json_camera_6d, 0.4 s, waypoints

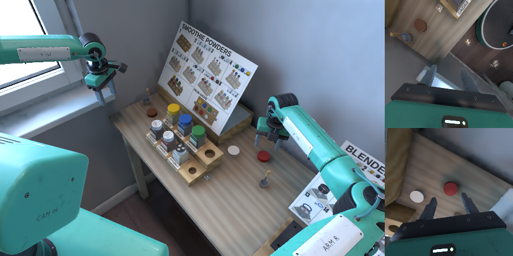R 283 65 935, -2 66 75, 97 20 -15, 63. L -324 -121 940, -2 66 75, -35 70 -62, 62. Base. Camera 1624, 2 -66 -75
{"right": {"position": [0.283, 0.065, 0.935], "rotation": [0.252, -0.723, 0.644, 0.967, 0.204, -0.151], "gripper": 0.063}, "left": {"position": [-0.324, -0.121, 0.940], "rotation": [0.937, 0.272, -0.219, -0.348, 0.700, -0.623], "gripper": 0.062}, "base": [0.000, 0.000, 0.000]}

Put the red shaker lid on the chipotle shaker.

{"right": {"position": [0.290, 0.090, 0.961], "rotation": [0.240, -0.725, 0.645, 0.970, 0.196, -0.141], "gripper": 0.063}, "left": {"position": [-0.324, -0.120, 0.940], "rotation": [0.937, 0.272, -0.218, -0.348, 0.700, -0.623], "gripper": 0.062}, "base": [0.000, 0.000, 0.000]}
